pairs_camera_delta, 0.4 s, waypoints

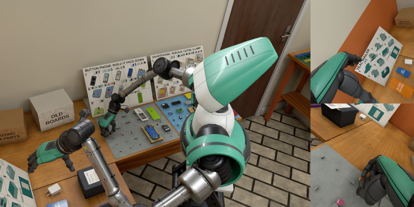R -263 183 1702, 6 86 52, -74 38 -55, 1, tips 18 34 106, 18 57 107, 6 44 67, -10 41 61, -22 41 55. L -326 201 960, -10 76 64, 99 13 0, 96, tips 15 12 123, 21 -106 124, 4 -106 125, -13 -107 122, -28 -104 102. Base. Camera 2098, 11 -76 -64

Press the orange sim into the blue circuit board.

R: position x=+15 y=-12 z=-8 rotation rx=-0.6 ry=+0.8 rz=+0.6 grip=-1 thumb thumb_x=+0 thumb_y=+3 thumb_z=-1 index index_x=+0 index_y=-2 index_z=-1 middle middle_x=+0 middle_y=+0 middle_z=+0 ring ring_x=+0 ring_y=+0 ring_z=+0 little little_x=+0 little_y=+0 little_z=+0 | L: position x=+0 y=+0 z=+0 | base forward=+0 left=+0 turn_left=+0.0
